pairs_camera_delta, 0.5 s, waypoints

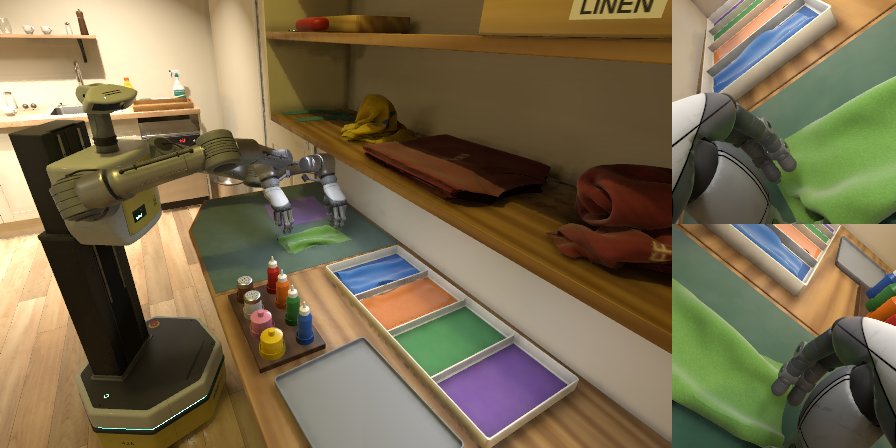R -194 8 1367, -2 89 46, 51 41 -76, 43, tips 14 21 134, 25 80 136, 7 81 135, -11 44 71. L -10 -9 1444, -1 89 45, -51 -39 76, 44, tips 14 -21 134, 25 -80 135, 7 -81 135, -11 -43 71. Base. Camera 699, 2 -89 -46

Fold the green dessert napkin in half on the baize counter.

R: position x=+0 y=+0 z=+0 grip=-1 thumb thumb_x=+0 thumb_y=+0 thumb_z=+0 index index_x=+0 index_y=+0 index_z=+0 middle middle_x=+0 middle_y=+0 middle_z=+0 ring ring_x=+0 ring_y=+0 ring_z=+0 | L: position x=+1 y=+19 z=+1 rotation rx=-0.1 ry=+0.0 rz=-0.1 grip=+1 thumb thumb_x=+0 thumb_y=+0 thumb_z=-1 index index_x=+0 index_y=+0 index_z=+0 middle middle_x=+0 middle_y=+0 middle_z=+1 ring ring_x=+0 ring_y=+0 ring_z=+0 | base forward=+0 left=+0 turn_left=+0.0
